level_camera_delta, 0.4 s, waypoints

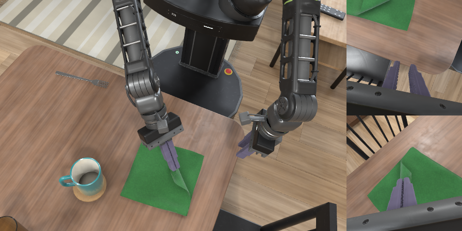R 57 838 347, 34 81 -48, -82 1 -57, 2. L 254 812 389, -20 98 6, 28 0 96, 22. Camera 904, 6 85 52, 100 -7 0

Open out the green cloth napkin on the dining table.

R445487479502550502498 L433529500500500499500
